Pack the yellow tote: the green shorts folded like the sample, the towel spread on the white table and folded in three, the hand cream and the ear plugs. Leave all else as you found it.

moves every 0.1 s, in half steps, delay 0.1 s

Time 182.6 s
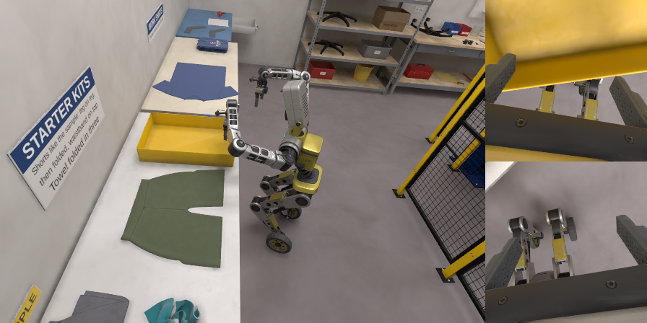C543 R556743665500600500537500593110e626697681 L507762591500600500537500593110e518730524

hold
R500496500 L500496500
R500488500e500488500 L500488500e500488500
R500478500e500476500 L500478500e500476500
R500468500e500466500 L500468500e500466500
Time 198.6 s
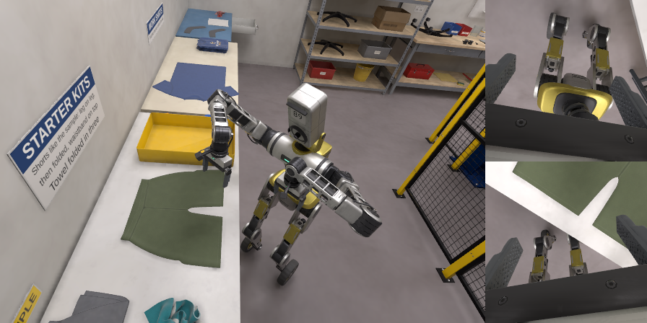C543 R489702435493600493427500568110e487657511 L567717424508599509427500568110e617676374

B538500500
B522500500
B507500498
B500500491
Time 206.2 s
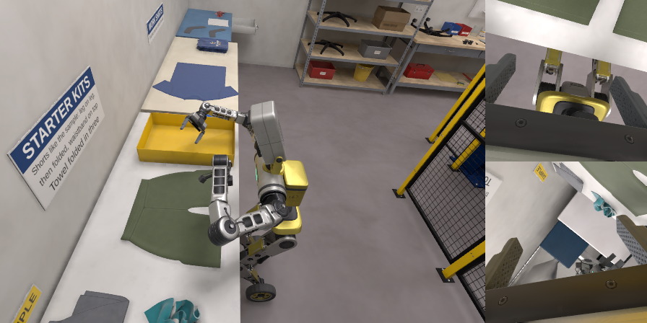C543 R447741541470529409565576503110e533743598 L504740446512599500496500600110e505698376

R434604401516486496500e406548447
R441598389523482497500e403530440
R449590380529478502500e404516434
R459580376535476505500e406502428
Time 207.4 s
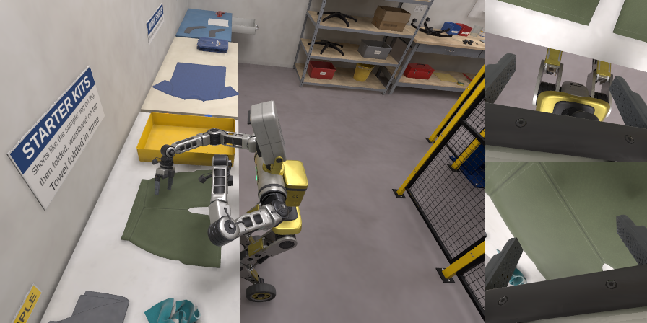C543 R424779476489587452527549583110e484737550 L504740446512599500496500600110e505698376

R470492465542484531500e478452433
R467484473541486530500e486454438
R469478478538488530500e491454443
R469474481534490528500e496460449
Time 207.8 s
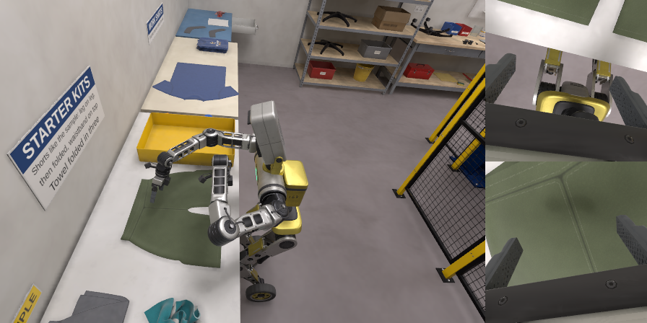C543 R417776470472593478508525596110e481726536 L504740446512599500496500600110e505698376

R472470485530492528500e498460454
R474470489526492523500
R479472492521494520500
R483476494517496518500
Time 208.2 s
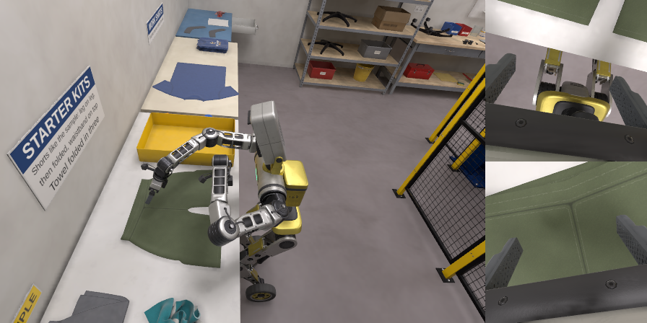C543 R412770467457590494500507600110e481720527 L504740446512599500496500600110e505698376

R487482494513496513500
R493486496509498508500
R497494498
hold
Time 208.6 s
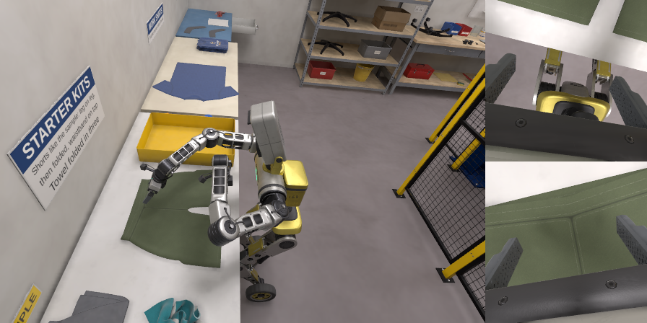C543 R410767466450587499498500600110e481718524 L504740446512599500496500600110e505698376

hold
R500500500
hold
R500502500500500500496 L499506502
R499508502 L494518506
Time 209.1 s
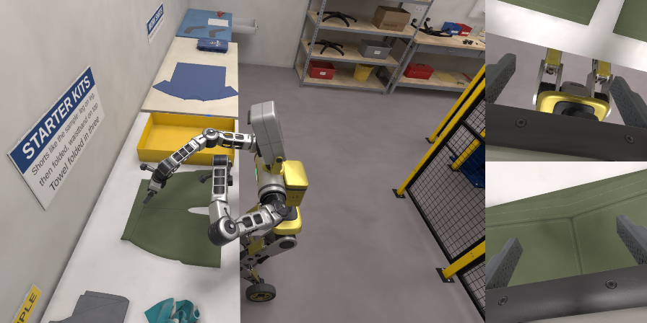C543 R410767466451587499498500600107e481718524 L504740446512599501496500600110e504698376

R497516501500500500496 L491528511499500502500
R495520501 L488536516501500503500
R496520500500500500496 L488540516501502503500
R496522500 L485546517501502503500
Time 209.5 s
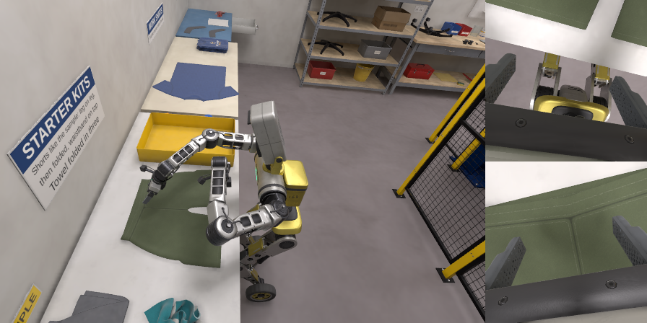C543 R409770467451587499498500600098e481720524 L502746449511599501496500600110e501702378

R496526500500500500496 L484550518500500504500
R495528501 L482554522e482516517
R495528501499500502496 L482556522501500503500e484514518
R495528501 L479558522500502504500e481522519
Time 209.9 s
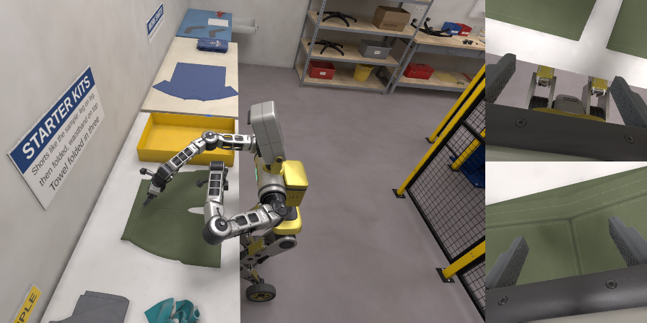C543 R408776467450587499498500600090e481723523 L499757453509600500497500600110e498705381

R495530501500500500495 L479560522500502504500e479528522
R495530501 L481562523501500505500
R495532501500500500496 L481562523
R495532501 L481560523501502503500
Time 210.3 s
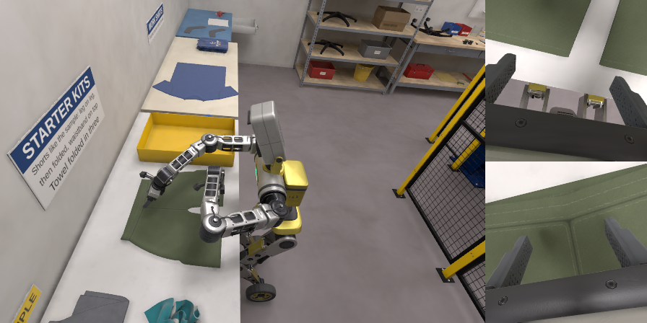C543 R407782467450587499498500600081e481726522 L494770458506600500497500600110e493712386

R495530501 L481560523500502504500
R495528501 L482558522
R495526501 L482554522500500504500
R495526501500502500500 L483552520
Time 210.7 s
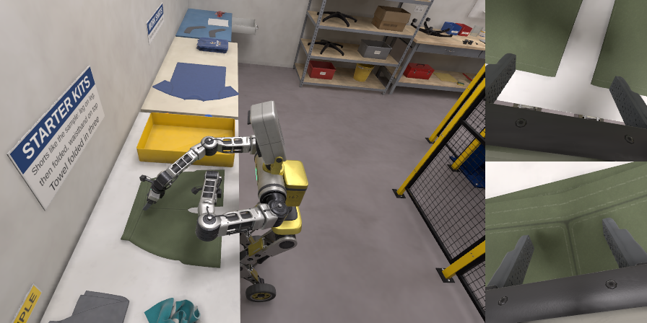C543 R405789467450587499498500600081e481730520 L490783463504600500498501600110e490718392

R495526501500502500503 L484548518502500504500
R495522501 L485544517502500504500
R497520501 L489538514501502503500
R497516501500500500496 L490534513
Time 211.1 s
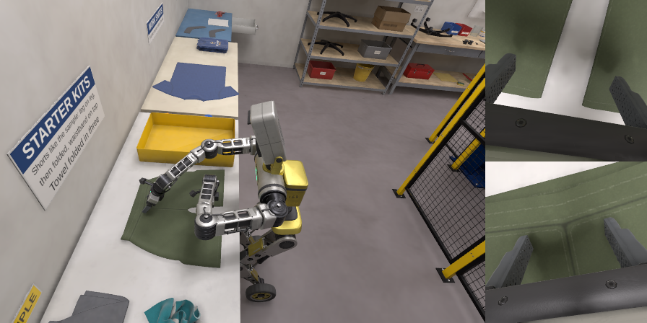C543 R404794467450587499499500600084e482733518 L487793467501600500499500600110e488724396

R498512499 L492524509501500503500
R498506499 L495512504
L499502502
hold
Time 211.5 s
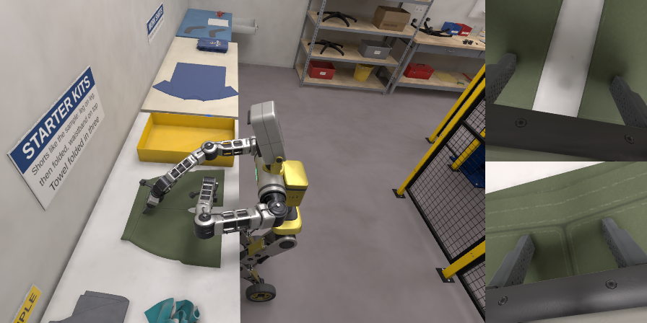C543 R404796467450587499499500600080e482734517 L485797468500600500499500600110e487726398

hold
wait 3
R500504500 L500502500
R500506500 L500504500
R500508500 L500504500
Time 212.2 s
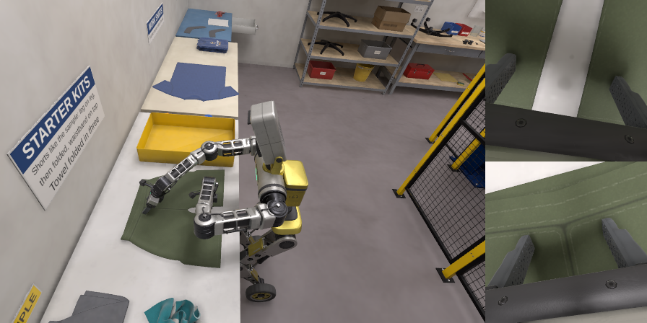C543 R404797467450587499499500600080e482734517 L485798468500600500499500600110e487726398

R500508500 L500504500
R500508500
R500506500
R500508500 L500502500
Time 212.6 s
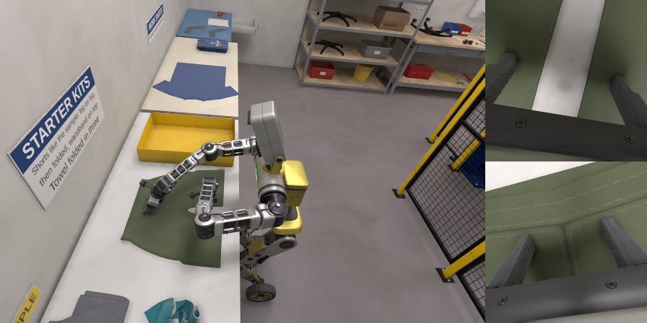C543 R404798467450587499499500600080e482735517 L486798468500600500499500600110e487726398

L500504500
hold
L498502499
L498502499
R500508500500500500492 L498504499500500500490
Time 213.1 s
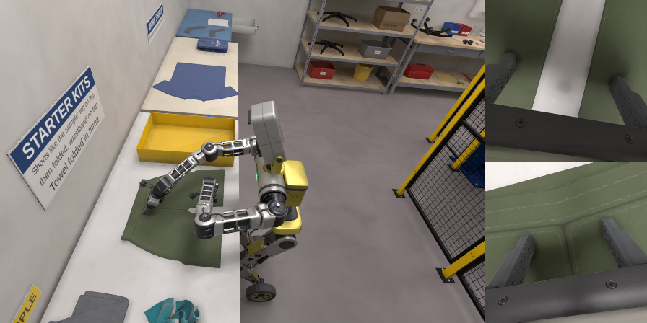C543 R404798467450587500499500600080e482735517 L486799468500600500499500600110e487726398

hold
hold
L500504500
R500510500498500499493 L500504500498500499490
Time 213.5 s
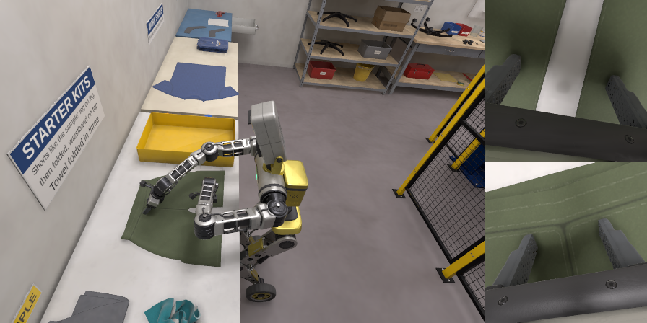C543 R404798467449586500499500600072e482735517 L485799468500600500499500600100e487727398

L500504500498500499490
hold
L500506500
R500508500499500497493 L500506500500500500490
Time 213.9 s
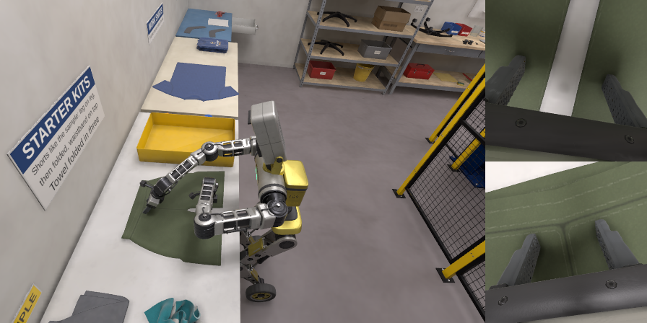C543 R404798467449586499499500600065e482735517 L485799468500600500499500600090e487727398

L500504500500500500490
R500510500 L500504500501500498490
hold
R500510500500500500493 L500506500500500500490
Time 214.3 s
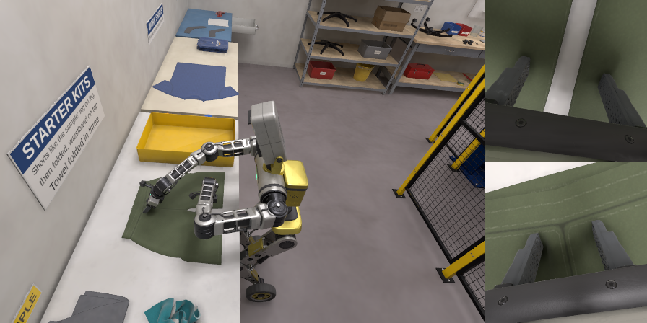C543 R404798467450587500499500600059e482735517 L485799468500600500499500600080e487727398

L500506500500500500490
L500506500498500499503
hold
R500508500499498497493 L500506500500500500490
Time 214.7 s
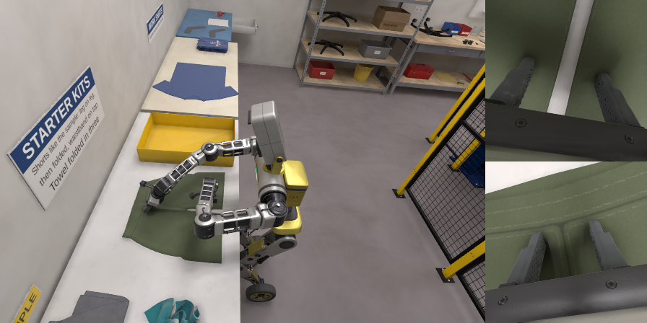C543 R404798467449586500499500600052e482735517 L485799468500600500499500600073e487727398

hold
hold
hold
R500510500500500500493 L501506498499500497490
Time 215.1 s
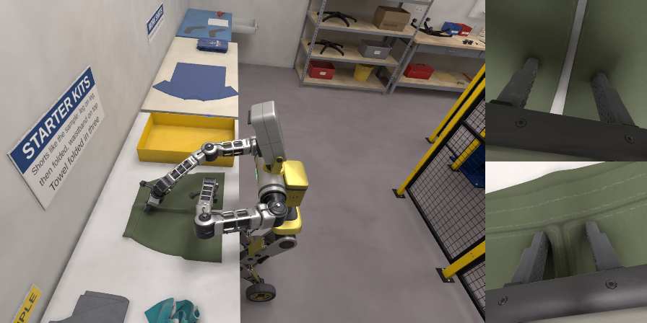C543 R404798467450587499498500600045e482735517 L485799468499600500499500600064e487727398

hold
hold
L501504498500500500500
R502510501499500497493 L501506498500500500490
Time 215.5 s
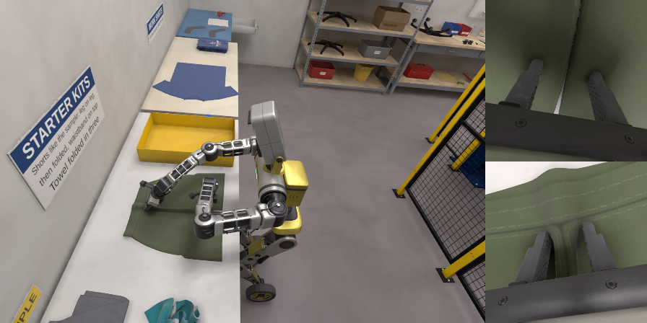C543 R404798467449586499498500600039e482735517 L485799468500600500499500600054e487727398

L500506500500500500490
R500508500
R500510500
R500510500500500500493 L500506500498500499490
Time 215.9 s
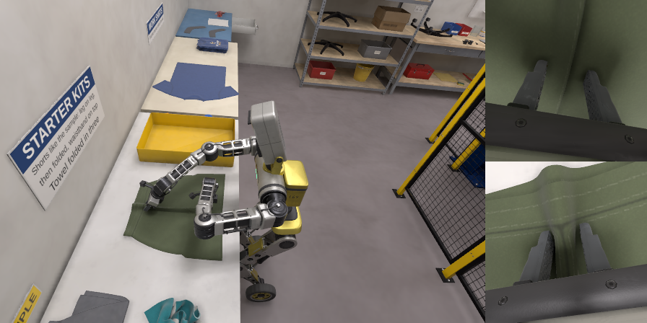C543 R404798467450587499498500600032e482735517 L485799468499600500499500600044e487727398

L500506500498500499490
L501504498501500498503
L501506498
R500510500499500497493 L500506500500500500490
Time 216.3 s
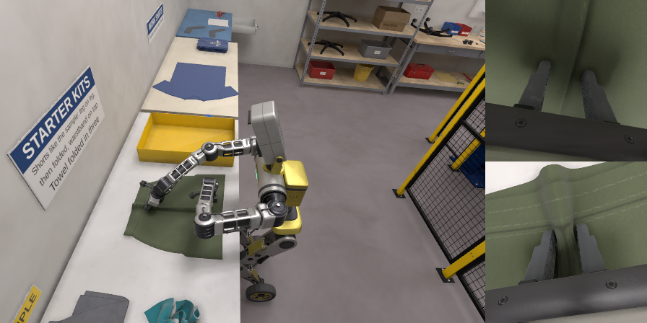C543 R404798467449586499498500600025e482735517 L486799468500600500499500600037e487727398

hold
hold
hold
R500510500500500500493 L501506498499500497490
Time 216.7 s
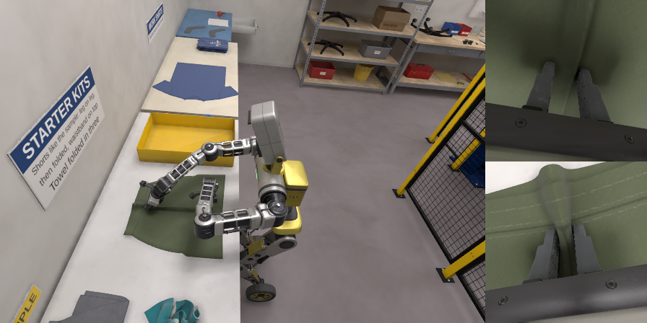C543 R404798467450587499498500600019e482735517 L485799468499600500499500600027e487727398

hold
hold
L500508500500500500500
R500512500499500497495 L500508500500500500491
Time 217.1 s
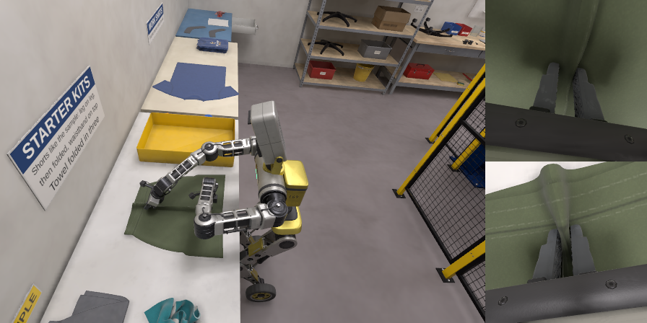C543 R404798467449586499498500600013e482735517 L485799468500600500499500600019e487727398

L501506498
R502510501
L500506500
L500506500501500498495
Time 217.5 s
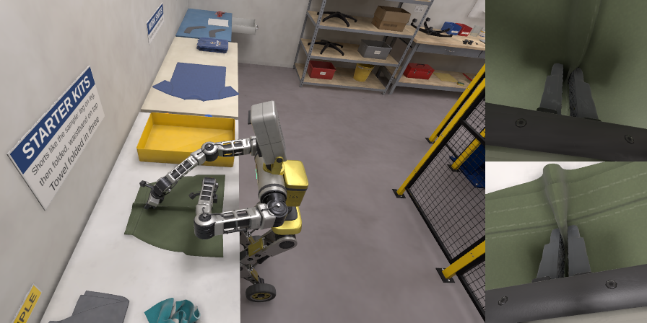C543 R404798467450587499498500600007e482735517 L485799468499600500499500600010e487727398

L500506500500500500495
R500512500
hold
L500506500
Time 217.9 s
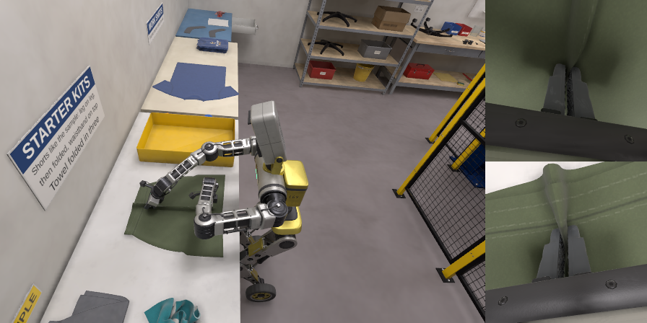C543 R404798467450586499498500600007e482735517 L485799468499600500499500600005e487726398

L500506500499502497490
hold
L502506501501500498500
R502510501
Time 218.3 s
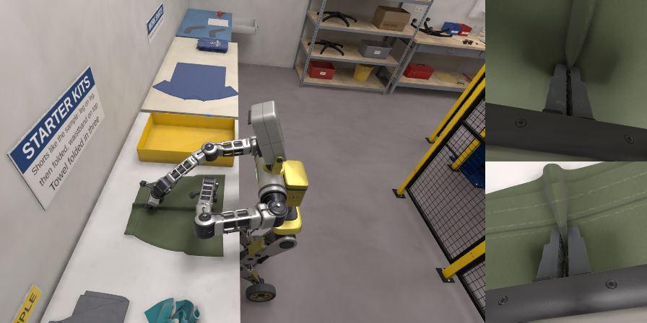C543 R404798467450586499498500600007e482735517 L485798468499600500499500600003e487726398

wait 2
L500506500
L500504500
R500512500
hold
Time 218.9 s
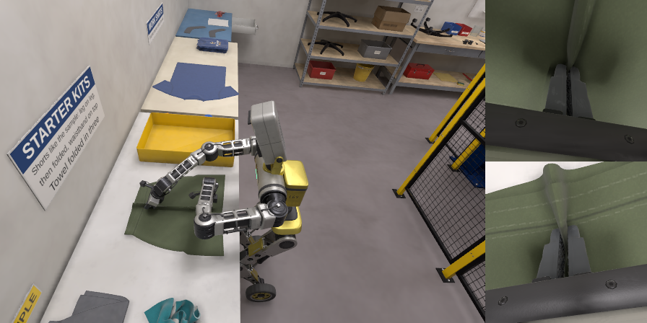C543 R404798467450586499498500600007e482735517 L485798468499600500499500600003e487726398

hold
hold
R501510503
hold
L502506501
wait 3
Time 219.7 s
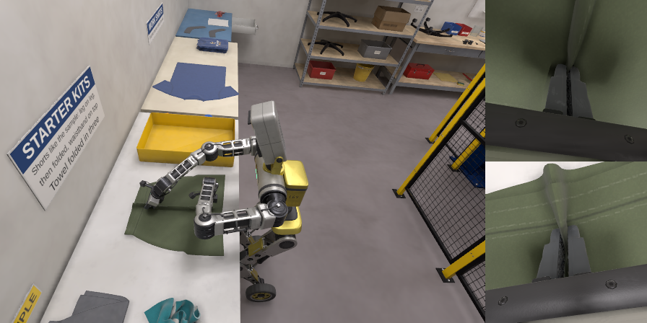C543 R404798467450587499498500600007e482735517 L485798468499600500499500600003e487726398

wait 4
R500512500
hold
R502510501
hold
hold
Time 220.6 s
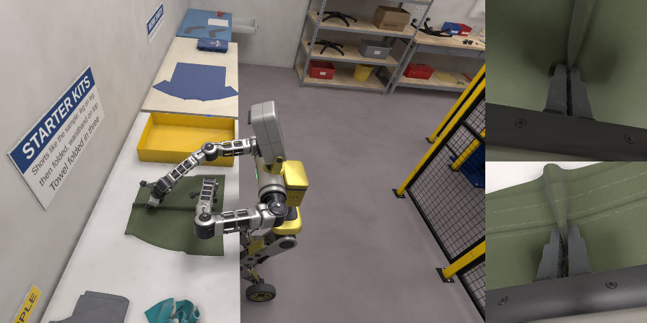C543 R404798467450586499498500600007e482735517 L485798468499600500499500600003e487726398

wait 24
R499504502 L502498501
R499498502 L502492501
R500488500500502500495 L499486502
R500478500 L500480500
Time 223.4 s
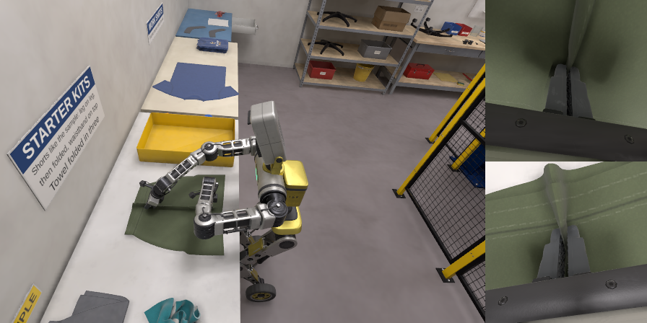C543 R404797467450587499499500600004e482734517 L485797468500600500499500600002e487725398

R500474500500500500500 L502474501
R499474502 L502472501
R499472502 L500472500
R500472500 L500474500
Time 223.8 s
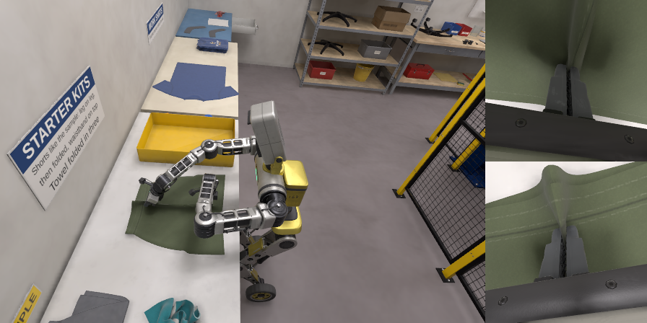C543 R404791468450587499499500600004e481731519 L486791468500600500499500600002e488722397

R501482498 L500484500
hold
hold
hold
hold
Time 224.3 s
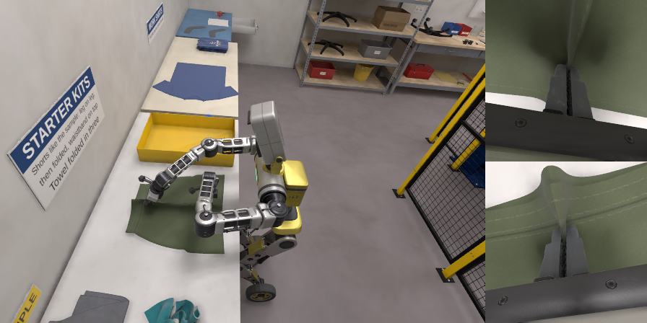C543 R404789467450587499499500600004e481730519 L486789468500600500499500600002e488721397

hold
L501506503
L500514507
L501518510
L501520510
L501522510
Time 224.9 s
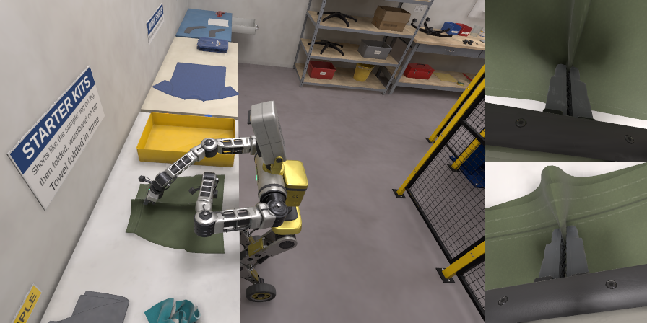C543 R404789467450587499499500600004e481730519 L486791470500600500499500600002e487723399

L501522510
L501518510
L500516507500500500540
L501510505500500500540
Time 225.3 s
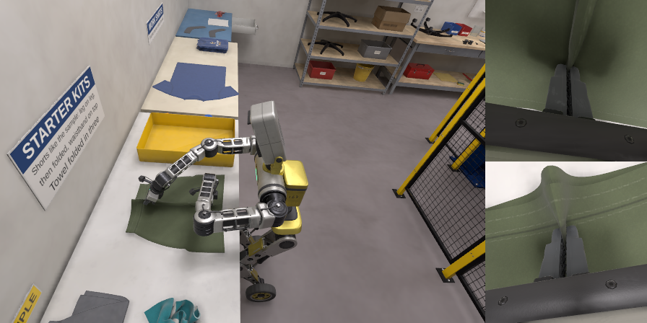C543 R404789467450587499499500600004e481730519 L486796472500600500499500600005e486726401

L501504503500500500525
L500500500
hold
hold
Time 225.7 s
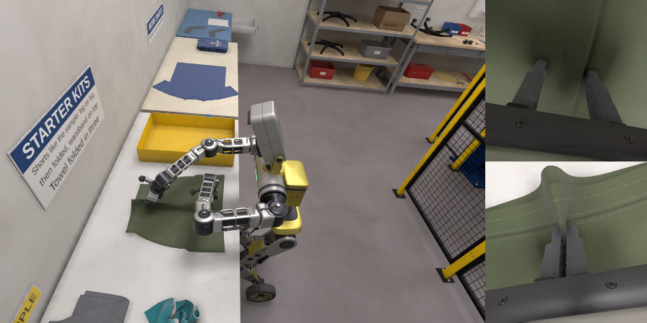C543 R404789467450587499499500600004e481730519 L486797472500600500499500600045e486726402

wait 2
L500500500497500501500
L500504500491500499500
L500506500491500499500
L500506500
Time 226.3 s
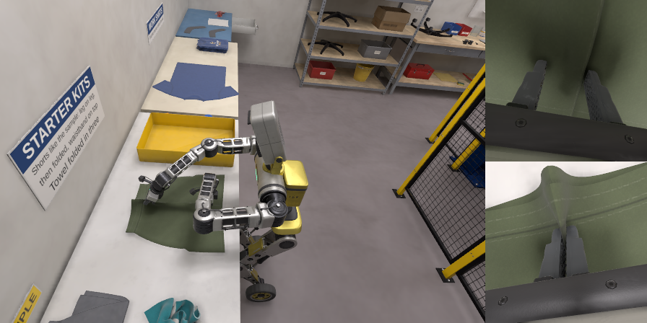C543 R404789467450587499499500600004e481730519 L486797472500600496499504600045e486726404

L498506499497500501500
L498508499
L500508500500500500500
L500508500
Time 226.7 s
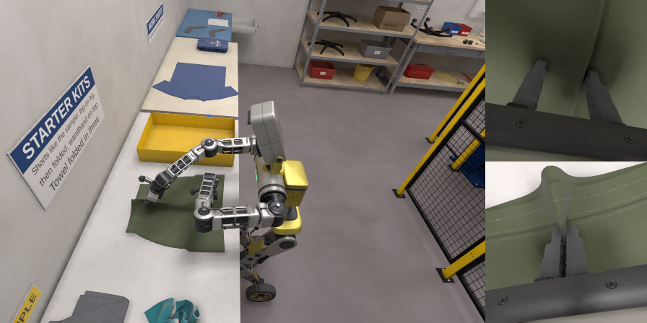C543 R404789467450587499499500600004e481730519 L486799472500600495499505600045e486726405

L500508500
hold
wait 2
L501506498498500499493
hold
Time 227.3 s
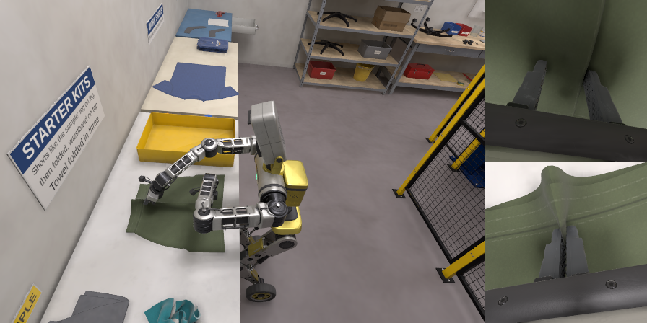C543 R404789467450587499499500600004e481730519 L486799472500600495499505600044e486727405

L501506498496500500495
L501508498
L501508498496500500494
hold
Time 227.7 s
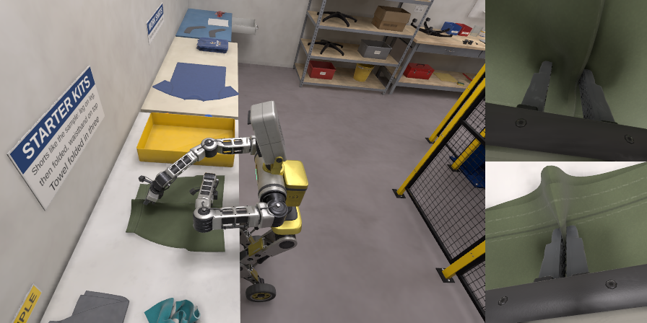C543 R404789467450587499499500600004e481730519 L486799472500600494499506600028e486726406

L502506497496500500493
L502506497494500499500
L501508498494500499494
L501508498494500499500
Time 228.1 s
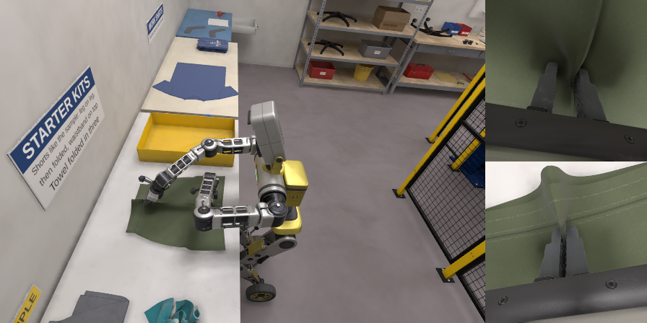C543 R404789467450587499499500600004e481730519 L486799472500600492499508600017e485726407

L500506496496500500493
hold
L501508498498500499500
L501508498
